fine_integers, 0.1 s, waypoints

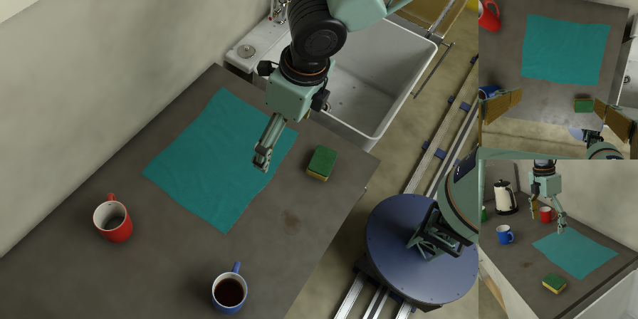R 598 456 223, 0 0 -100, 0 -100 0, 176. Base. Camera 436 953 971, 24 -45 -86, -82 -57 6
59764,45606,22298,-31397,-5,13,17594,0,0,0

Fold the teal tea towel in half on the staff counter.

59723,45647,22338,-31416,-3,0,17592,39,2742,11
